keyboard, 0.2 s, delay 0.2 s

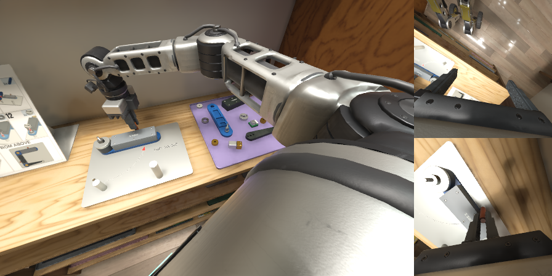R -262 364 369, 0 100 1, 1 -1 100, 13. L -404 80 -92, 0 100 0, -74 0 -67, 110. Base. Head -42 50. Camera 433, 0 77 64, 100 0 0

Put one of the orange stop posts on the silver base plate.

R> a1 f2 x12
